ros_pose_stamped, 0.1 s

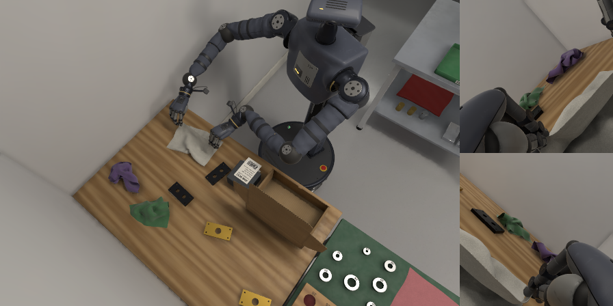R 652 -247 73, 42 32 -85, 68 51 53, 0, tips 11 53 122, 21 49 125, 1 51 126, -12 47 122, -27 49 110. L 572 -59 75, 52 7 -85, -85 4 -52, 0, tips 16 -49 124, 22 -55 127, 5 -43 123, -13 -47 122, -27 -49 109. Base. Camera 817 621 1386, -20 -40 -89, -85 52 -5
right_pose: {position: {x: 0.6524, y: -0.2474, z: 0.0726}, orientation: {x: 0.429, y: 0.861, z: 0.246, w: 0.119}}
right_gripper: {position: 0.0000}
right_thumb: {thumb_x: 0.0112, thumb_y: 0.0529, thumb_z: 0.1223}
right_index: {index_x: 0.0212, index_y: 0.0489, index_z: 0.1251}
right_middle: {middle_x: 0.0010, middle_y: 0.0514, middle_z: 0.1265}
right_ring: {ring_x: -0.0125, ring_y: 0.0470, ring_z: 0.1217}
right_little: {little_x: -0.0272, little_y: 0.0493, little_z: 0.1096}
left_pose: {position: {x: 0.5723, y: -0.0586, z: 0.0750}, orientation: {x: -0.672, y: 0.688, z: -0.164, w: 0.218}}
left_gripper: {position: 0.0000}
left_thumb: {thumb_x: 0.0163, thumb_y: -0.0487, thumb_z: 0.1239}
left_index: {index_x: 0.0224, index_y: -0.0551, index_z: 0.1270}
left_middle: {middle_x: 0.0050, middle_y: -0.0425, middle_z: 0.1232}
left_ring: {ring_x: -0.0126, ring_y: -0.0472, ring_z: 0.1218}
left_little: {little_x: -0.0274, little_y: -0.0490, little_z: 0.1092}
base: {forward: 0.0000, left: 0.0000, turn_left: 0.000}

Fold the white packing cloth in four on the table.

right_pose: {position: {x: 0.6397, y: -0.2533, z: 0.0670}, orientation: {x: 0.426, y: 0.856, z: 0.262, w: 0.127}}
right_thumb: {thumb_x: 0.0179, thumb_y: 0.0755, thumb_z: 0.1102}
right_index: {index_x: 0.0192, index_y: 0.0320, index_z: 0.1168}
right_middle: {middle_x: 0.0046, middle_y: 0.0410, middle_z: 0.1214}
right_ring: {ring_x: -0.0125, ring_y: 0.0473, ring_z: 0.1217}
right_little: {little_x: -0.0271, little_y: 0.0493, little_z: 0.1096}
left_pose: {position: {x: 0.5609, y: -0.0651, z: 0.0681}, orientation: {x: -0.668, y: 0.685, z: -0.171, w: 0.234}}
left_thumb: {thumb_x: 0.0186, thumb_y: -0.0747, thumb_z: 0.1105}
left_index: {index_x: 0.0189, index_y: -0.0320, index_z: 0.1168}
left_middle: {middle_x: 0.0046, middle_y: -0.0393, middle_z: 0.1212}
left_ring: {ring_x: -0.0126, ring_y: -0.0474, ring_z: 0.1218}
left_little: {little_x: -0.0273, little_y: -0.0489, little_z: 0.1092}
